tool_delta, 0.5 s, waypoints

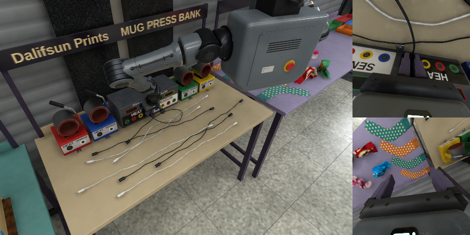R 551 387 1464, 0 100 0, -96 0 -30, 94. L -164 877 1033, -23 93 29, -79 0 -61, 13. Base. Camera 1730, 0 66 75, 100 0 0

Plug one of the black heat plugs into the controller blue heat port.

R500500500 L503500500500500500513 B500500500
